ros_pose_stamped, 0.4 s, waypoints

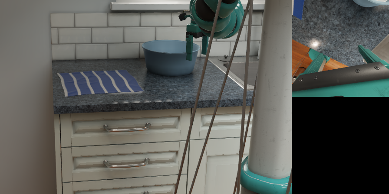R 441 -621 141, 0 0 -100, 0 -100 0, 110. Camera -407 998 591, 52 -79 -33, -83 -56 3
pose: {position: {x: 0.4410, y: -0.6214, z: 0.1408}, orientation: {x: -1.000, y: 0.000, z: 0.001, w: 0.000}}
gripper: {position: 0.1100}

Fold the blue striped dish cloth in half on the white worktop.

pose: {position: {x: 0.4602, y: -0.5963, z: 0.1408}, orientation: {x: -1.000, y: 0.000, z: 0.001, w: 0.000}}
gripper: {position: 0.0700}
